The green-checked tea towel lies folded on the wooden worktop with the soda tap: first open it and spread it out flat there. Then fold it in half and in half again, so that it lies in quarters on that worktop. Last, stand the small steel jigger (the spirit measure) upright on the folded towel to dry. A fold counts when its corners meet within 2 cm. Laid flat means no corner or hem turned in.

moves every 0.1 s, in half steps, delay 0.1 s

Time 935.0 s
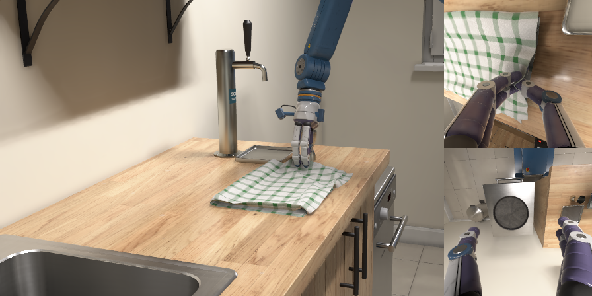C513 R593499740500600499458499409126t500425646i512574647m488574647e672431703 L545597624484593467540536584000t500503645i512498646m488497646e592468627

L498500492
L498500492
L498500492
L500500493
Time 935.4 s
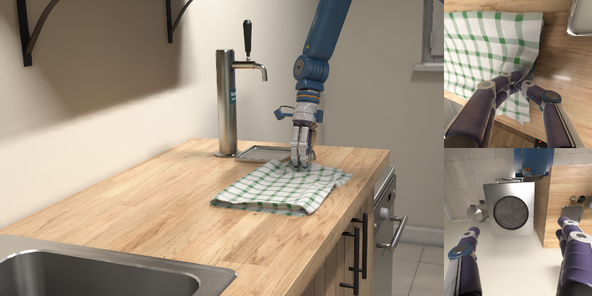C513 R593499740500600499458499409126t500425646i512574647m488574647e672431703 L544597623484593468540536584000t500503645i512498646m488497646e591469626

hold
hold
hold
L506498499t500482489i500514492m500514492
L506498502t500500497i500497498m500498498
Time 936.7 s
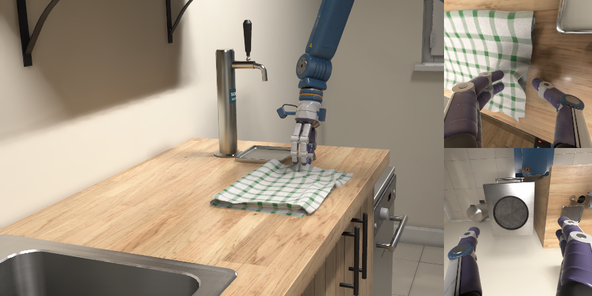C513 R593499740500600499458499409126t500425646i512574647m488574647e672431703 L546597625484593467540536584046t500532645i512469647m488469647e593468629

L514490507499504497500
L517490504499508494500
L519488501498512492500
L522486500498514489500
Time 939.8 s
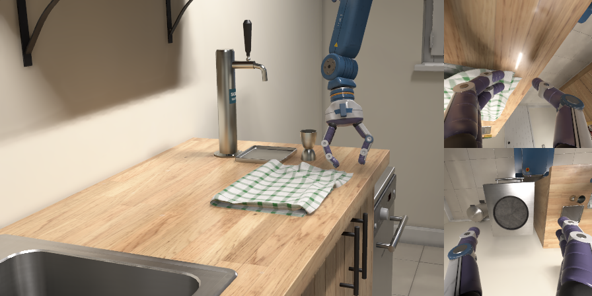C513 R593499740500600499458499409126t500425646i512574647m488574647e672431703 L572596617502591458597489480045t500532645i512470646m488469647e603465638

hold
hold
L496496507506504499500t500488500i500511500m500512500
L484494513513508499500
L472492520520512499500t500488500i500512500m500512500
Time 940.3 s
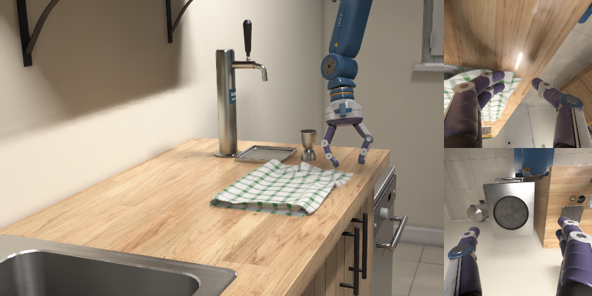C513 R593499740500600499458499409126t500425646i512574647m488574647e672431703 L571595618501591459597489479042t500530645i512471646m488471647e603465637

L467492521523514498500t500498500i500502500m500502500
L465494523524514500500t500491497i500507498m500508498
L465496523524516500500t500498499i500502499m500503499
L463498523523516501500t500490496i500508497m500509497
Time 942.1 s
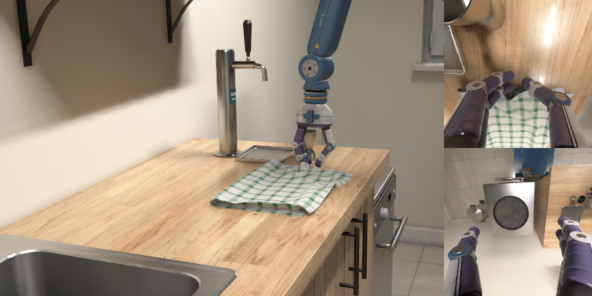C513 R593499740500600499458499409126t500425646i512574647m488574647e672431703 L552599630495600496589502454012t500515646i512486647m488486647e589465618

hold
hold
hold
hold
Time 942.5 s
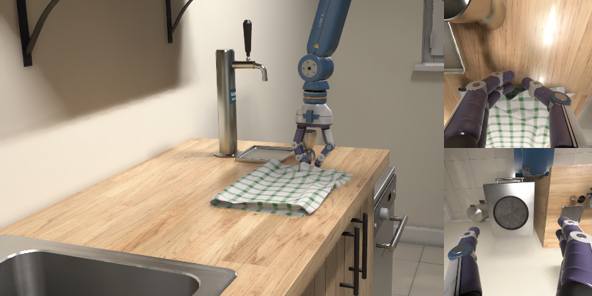C513 R593499740500600499458499409126t500425646i512574647m488574647e672431703 L552599630495600496589502454012t500515646i512486647m488486647e588465617

Lt500496500i500504500m500505500
hold
Lt500496500
hold
hold
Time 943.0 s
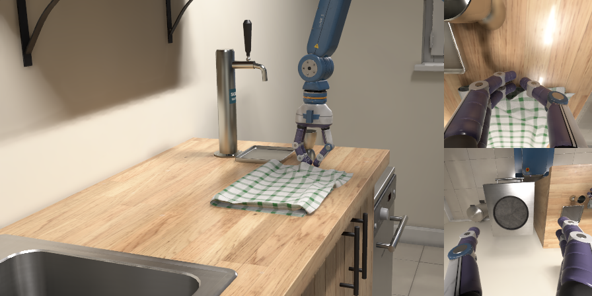C513 R593499740500600499458499409126t500425646i512574647m488574647e672431703 L552599630495600496589502454004t500511646i512490647m488490647e588465617

hold
Li500501500
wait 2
L500500493502508504500
L498502489504514508500
L495502482505512511500
L494502477504506508500
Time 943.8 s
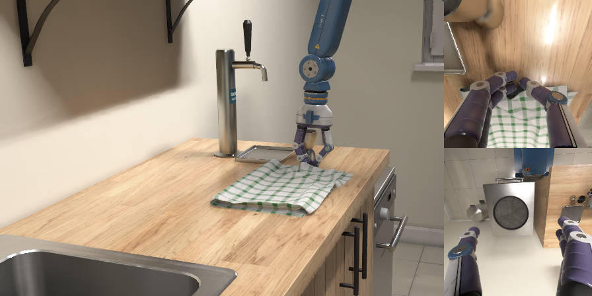C513 R593499740500600499458499409126t500425646i512574647m488574647e672431703 L551599630493600498586505450003t500511646i512491647m488490647e588464616

L494502477
L497502476501500503500
L497500479
L499498480
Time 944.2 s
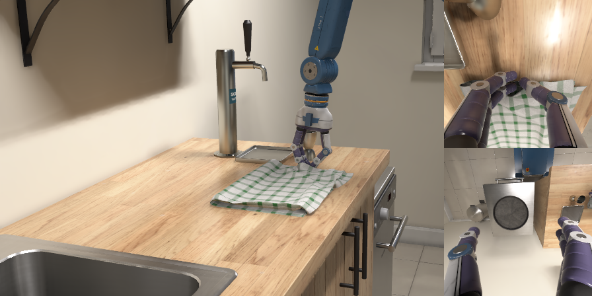C513 R593499740500600499458499409126t500425646i512574647m488574647e672431703 L550600626490599501585509448003t500511646i512491647m488490647e585464610

hold
L505500486
hold
hold
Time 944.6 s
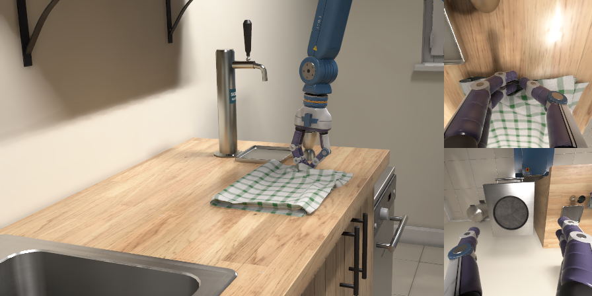C513 R593499740500600499458499409126t500425646i512574647m488574647e672431703 L549599625489599501585510448003t500511646i512491647m488490647e585464608

hold
L505498489
L505496489
L503496485
L502498482
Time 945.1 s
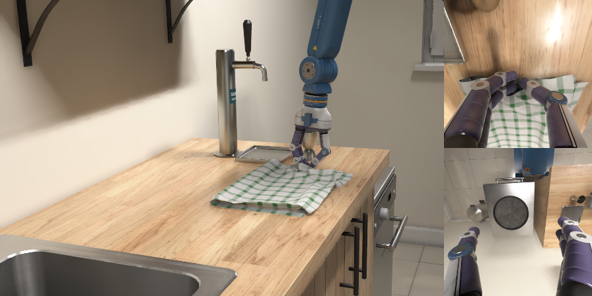C513 R593499740500600499458499409126t500425646i512574647m488574647e672431703 L549599625489599501585510448003t500511646i512491647m488490647e585464608

L504502483
hold
L505504489
L505504489
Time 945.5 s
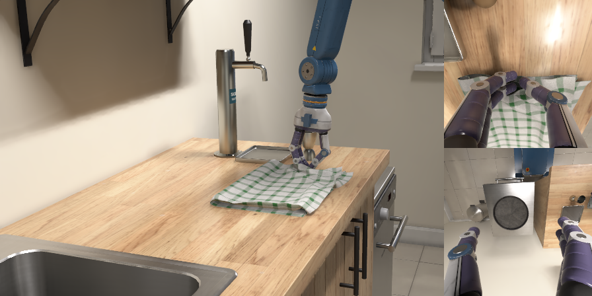C513 R593499740500600499458499409126t500425646i512574647m488574647e672431703 L548599624489599501585510448003t500511646i512491647m488490647e584464607

L507504490
L507504490
hold
L505504489
hold
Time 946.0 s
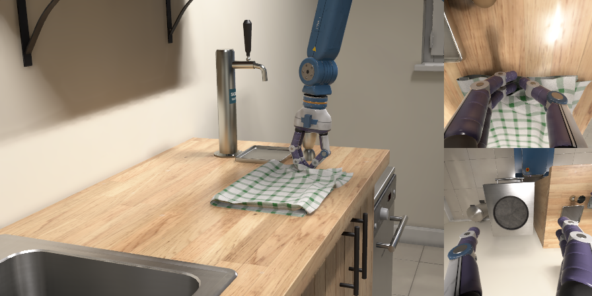C513 R594499740500600499458499409126t500425646i512574647m488574647e672431703 L548600624489599501585510448002t500510645i512491647m488490647e584465607

hold
Lm500492500
hold
hold
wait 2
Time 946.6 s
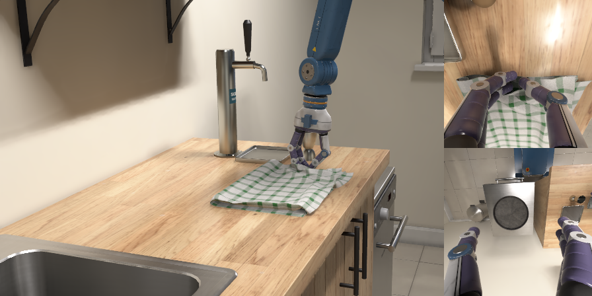C513 R594499740500600499458499409126t500425646i512574647m488574647e672431703 L548600624489599501585509448006t500510645i512491647m488483647e584465607

hold
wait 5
L502504489497498498500
L500504493494498494500
L503504495494500494500
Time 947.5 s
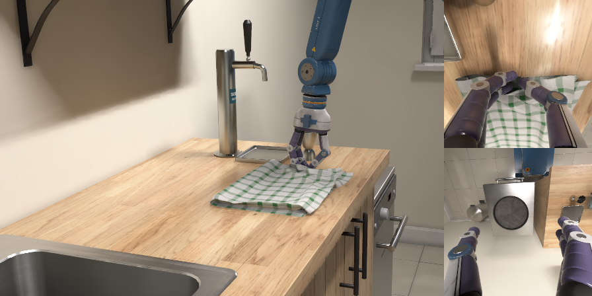C513 R594499740500600499458499409126t500425646i512574647m488574647e672431703 L548600624491600499585508448006t500509645i512491647m488483647e584465607

hold
hold
L503502492
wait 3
Lm500491500
hold
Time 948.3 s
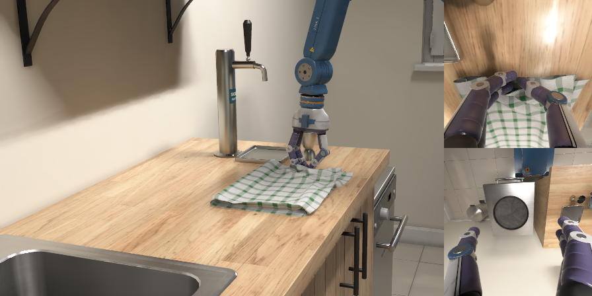C513 R593499740500600499458499409126t500425646i512574647m488574647e672431703 L548600624493600498585505448006t500510645i512491647m488483646e584466608

hold
hold
hold
hold
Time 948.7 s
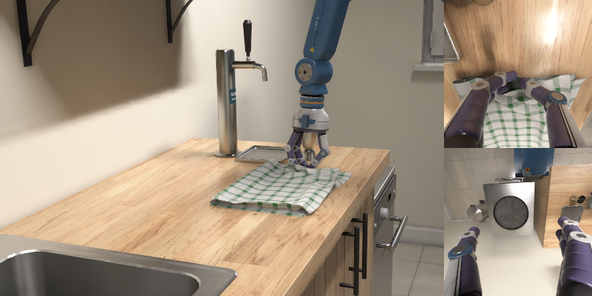C513 R593499740500600499458499409126t500425646i512574647m488574647e672431703 L548600624493600498585505448009t500509645i512491647m488476646e584466608

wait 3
Lm500487501
hold
Lm500487501
Lm500492500
hold
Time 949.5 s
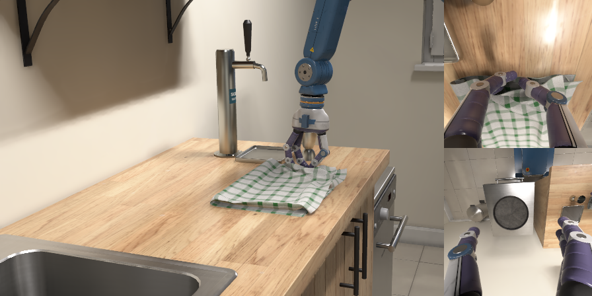C513 R593499740500600499458499409126t500425646i512574647m488574647e672431703 L548600624493600498585505448014t500509645i512491647m488466647e584466608

hold
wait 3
Lm500507500
hold
hold
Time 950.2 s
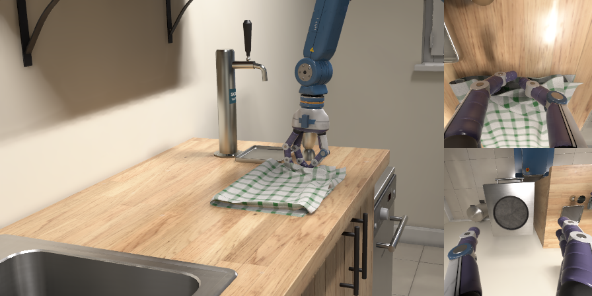C513 R593499740500600499458499409126t500425646i512574647m488574647e672431703 L548600624493600498585505448015t500509645i512491647m488464646e584466608

hold
hold
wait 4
L502500494497500498500
L502498497494498491500
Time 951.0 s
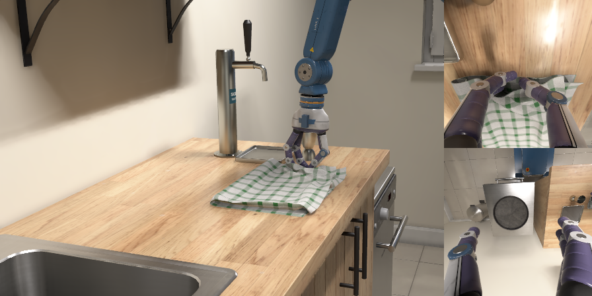C513 R593499740500600499458499409126t500425646i512574647m488574647e672431703 L548600624493600498585505448013t500510645i512491647m488469646e584466608

L503496499492496487500
L502496501493492486500
L502496501492488487500
L502496501493486488500
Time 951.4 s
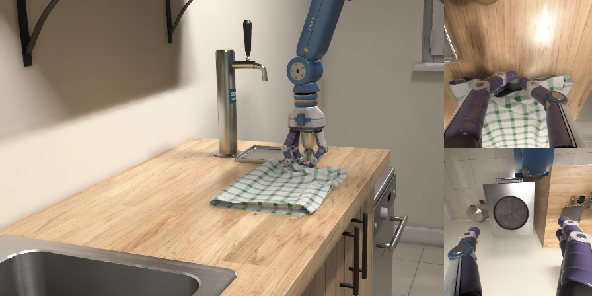C513 R593499740500600499458499409126t500425646i512574647m488574647e672431703 L548599625502600493587494451013t500510645i512491647m488470646e584467610

L502498501496486492500
L502498501496488495500
hold
hold
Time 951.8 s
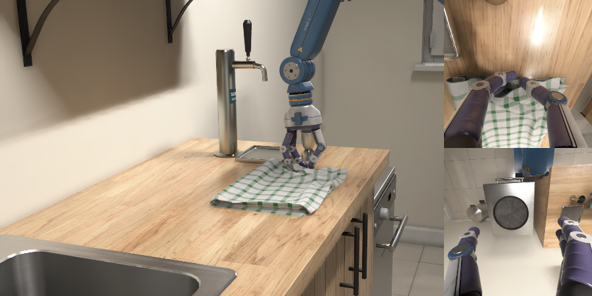C513 R593499740500600499458499409126t500425646i512574647m488574647e672431703 L548599625509599490591488460013t500510645i512491647m488470646e583469612

hold
Lt500511500
Lt500516503
Lt500521504
Lt500521503
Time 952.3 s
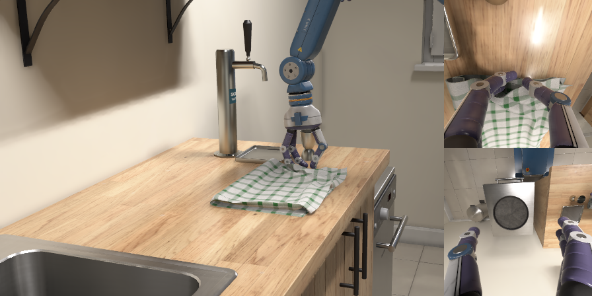C513 R593499740500600499458499409126t500425646i512574647m488574647e672431703 L548599625509599490591488460021t500518646i512491647m488470646e583469612

Lt500521501
Lt500518499
Lt500517498
Lt500516497
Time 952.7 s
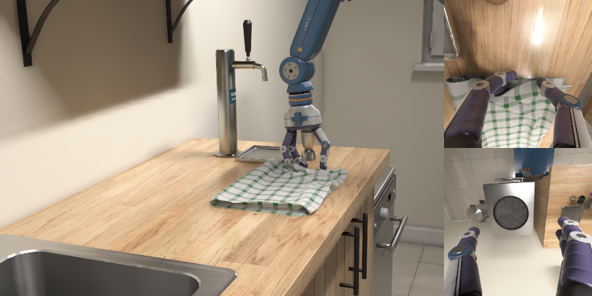C513 R593499740500600499458499409126t500425646i512574647m488574647e672431703 L548599625509599490591488460046t500543649i512491647m488470646e583469612

hold
Lt500507498
hold
hold
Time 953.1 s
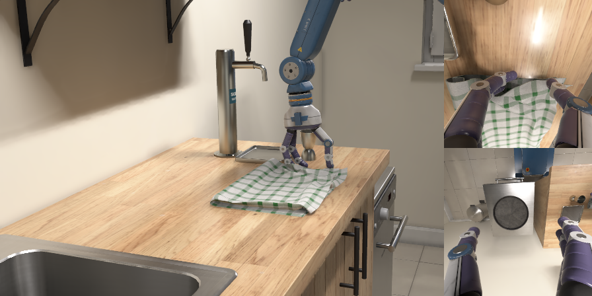C513 R593499740500600499458499409126t500425646i512574647m488574647e672431703 L548599625509599490591488460061t500558646i512491647m488470646e583469612

L502500497502500504500
L505502496504500505500
L505502496504500508500
L505502496503498509500
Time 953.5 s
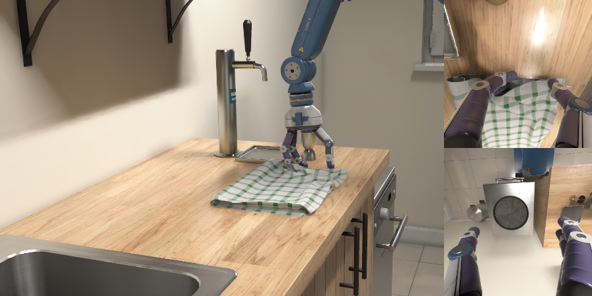C513 R593499740500600499458499409126t500425646i512574647m488574647e672431703 L548599625507599491591490459062t500560646i512491647m488470646e584469612

L503502495503498507500
hold
L502500497501500503500
hold
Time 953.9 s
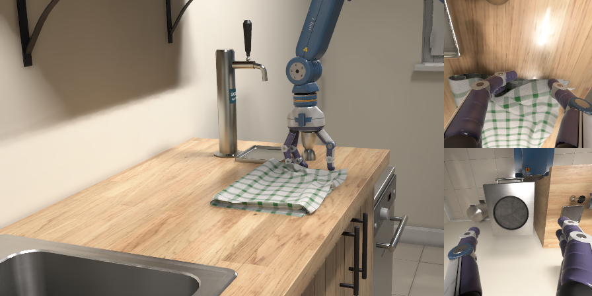C513 R593499740500600499458499409126t500425646i512574647m488574647e672431703 L548600625502600493591495460062t500560646i512491647m488470646e584468611

hold
Lt500505500
Lt500498503
Lt500498503
Lt500499502
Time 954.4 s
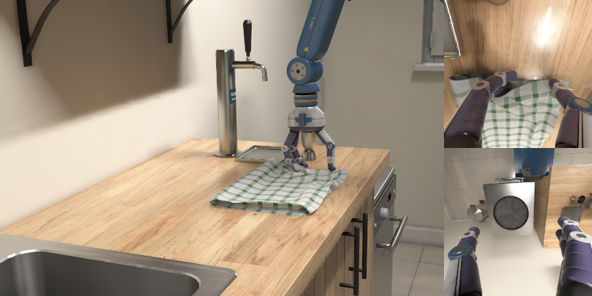C513 R593499740500600499458499409126t500425646i512574647m488574647e672431703 L548600625501600494592496460064t500562646i512491647m488471646e584467611

Lt500504501
Lt500506500
Lt500507499
Lt500508498
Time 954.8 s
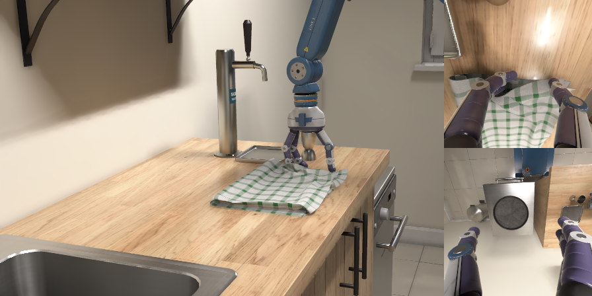C513 R593499740500600499458499409126t500425646i512574647m488574647e672431703 L548600625501600494592496460066t500563648i512491647m488471646e584467611

Lt500508498
Lt500507498
Lt500506498
Lt500506498
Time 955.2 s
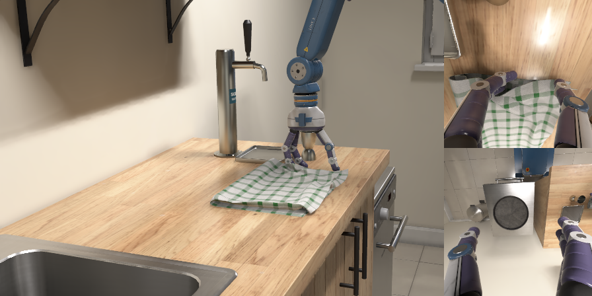C513 R593499740500600499458499409126t500425646i512574647m488574647e672431703 L548600625501600494592496460075t500572646i512491647m488471646e584467611

L502500497498500499500t500506498
L502498497498500496500t500505498
L502494497497500491500
L503492499495500489500
